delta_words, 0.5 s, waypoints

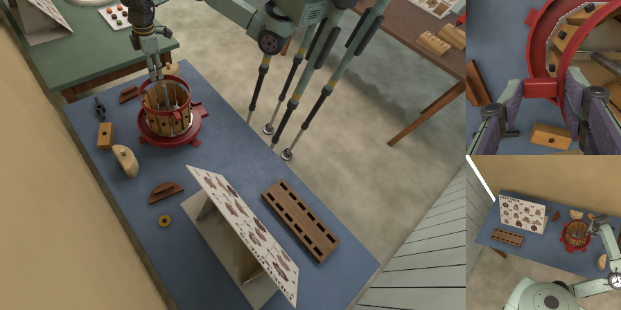R -215 611 682, 3 100 -6, 49 -7 -87, 39. Base. Camera 840, 10 86 50, 99 -12 0

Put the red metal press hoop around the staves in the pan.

R right 3 down 11 away 1 tipnear 1 close 9 B500500500
